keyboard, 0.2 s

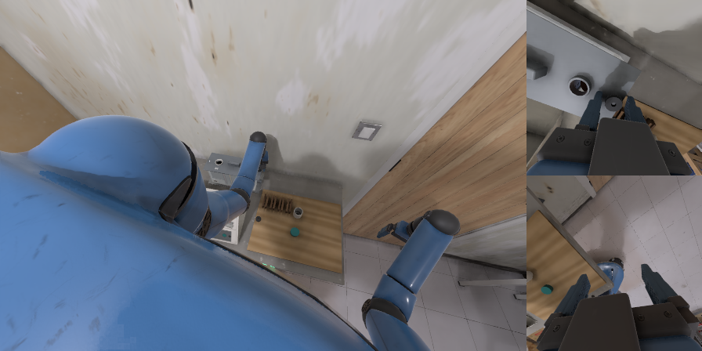R 516 720 181, 0 100 0, 79 0 -62, 94. L -23 785 595, 0 100 1, 100 0 5, 42. Base. Head 38 55. Camera 936, 0 82 57, 100 0 0

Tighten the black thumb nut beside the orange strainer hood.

L> a1 r1 x4
